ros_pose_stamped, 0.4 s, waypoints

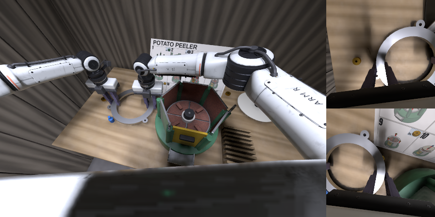R 494 43 29, 1 -1 -100, -15 -99 1, 28. L 531 252 26, 1 -1 -100, -15 -99 1, 28. Base. Head -3 56. Camera 142 -3 522, 56 -3 -83, -5 -100 0
right_pose: {position: {x: 0.4935, y: 0.0431, z: 0.0289}, orientation: {x: 0.997, y: -0.076, z: 0.005, w: 0.007}}
right_gripper: {position: 0.0283}
left_pose: {position: {x: 0.5307, y: 0.2517, z: 0.0263}, orientation: {x: 0.997, y: -0.076, z: 0.007, w: 0.006}}
left_gripper: {position: 0.0283}
base: {forward: 0.0000, left: 0.0000, turn_left: 0.000}
head: {pan: -0.052, tilt: 0.977}

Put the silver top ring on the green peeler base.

right_pose: {position: {x: 0.4946, y: 0.0434, z: 0.0290}, orientation: {x: 0.997, y: -0.080, z: 0.015, w: 0.015}}
right_gripper: {position: 0.0000}
left_pose: {position: {x: 0.5297, y: 0.2521, z: 0.0210}, orientation: {x: 0.997, y: -0.080, z: 0.016, w: 0.016}}
left_gripper: {position: 0.0000}
head: {pan: -0.050, tilt: 0.976}
